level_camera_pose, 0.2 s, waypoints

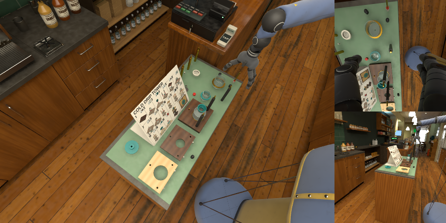R 481 786 678, 1 100 1, 73 0 -69, 152, tips 0 -88 177, 15 87 179, -15 87 179. Base. Camera 1910, 7 88 47, 100 -8 0
R620697420501600501573500431152t500500500i500500500m500500500 B500500500

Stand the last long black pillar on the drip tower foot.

R620699419501600501573500431143t500508499i500492499m500491499
